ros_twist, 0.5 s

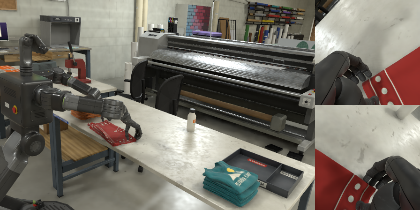R 483 -349 23, -7 2 -100, 96 -28 -7, 38, tips 15 21 124, 21 73 125, 4 73 125, -12 74 122, -28 76 109. L 559 -10 24, -7 0 -100, -99 13 7, 38, tips 15 -21 124, 21 -73 125, 4 -74 125, -13 -74 121, -27 -76 109. Base. Camera -671 -1490 778, 73 60 -31, 65 -76 6

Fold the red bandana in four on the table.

right_twist: {linear: {x: -0.001, y: 0.002, z: -0.009}, angular: {x: 0.00, y: 0.00, z: 0.00}}
right_gripper: {position: 0.038}
right_thumb: {thumb_x: 0.000, thumb_y: 0.000, thumb_z: 0.000}
right_index: {index_x: 0.000, index_y: 0.000, index_z: 0.000}
right_middle: {middle_x: 0.000, middle_y: 0.000, middle_z: 0.000}
right_ring: {ring_x: 0.000, ring_y: 0.000, ring_z: 0.000}
right_little: {little_x: 0.000, little_y: 0.000, little_z: 0.000}
left_twist: {linear: {x: 0.000, y: 0.000, z: -0.011}, angular: {x: 0.00, y: 0.00, z: 0.00}}
left_gripper: {position: 0.038}
left_thumb: {thumb_x: 0.000, thumb_y: 0.000, thumb_z: 0.000}
left_index: {index_x: 0.000, index_y: 0.000, index_z: 0.000}
left_middle: {middle_x: 0.000, middle_y: 0.000, middle_z: 0.000}
left_ring: {ring_x: 0.000, ring_y: 0.000, ring_z: 0.000}
left_little: {little_x: 0.000, little_y: 0.000, little_z: 0.000}
cmd_vel: {linear: {x: 0.000, y: 0.000}, angular: {z: 0.000}}
